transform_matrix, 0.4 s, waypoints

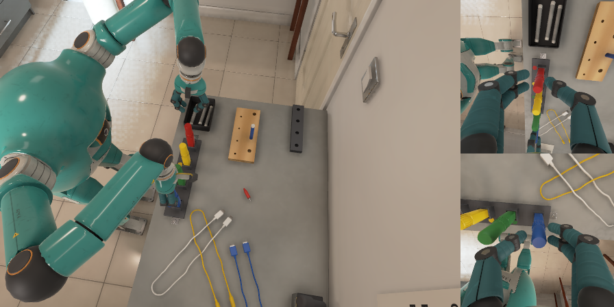R 438 -163 143, -1 0 -100, 13 -99 0, 33, tips 0 -26 145, 12 25 147, -12 24 147. L 438 101 198, -12 0 -99, 99 1 -12, 24, tips 0 21 146, 12 -20 146, -12 -21 146. Base. Camera 639 -433 948, -6 46 -89, 99 15 2
right matrix: 0.991 0.134 -0.010 0.438 0.134 -0.991 0.003 -0.163 -0.009 -0.004 -1.000 0.143; gripper: 0.033; thumb: 0.000 -0.026 0.145; index: 0.012 0.025 0.147; middle: -0.012 0.024 0.147
left matrix: -0.006 0.992 -0.124 0.438 1.000 0.006 0.001 0.101 0.002 -0.124 -0.992 0.198; gripper: 0.024; thumb: 0.000 0.021 0.146; index: 0.012 -0.020 0.146; middle: -0.012 -0.021 0.146
base: 0.000 0.000 0.000

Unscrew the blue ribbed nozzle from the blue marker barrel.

right matrix: 0.991 0.134 0.003 0.437 0.134 -0.991 0.002 -0.163 0.003 -0.002 -1.000 0.112; middle: -0.012 0.025 0.147
left gripper: 0.025; index: 0.012 -0.021 0.146; middle: -0.012 -0.020 0.146
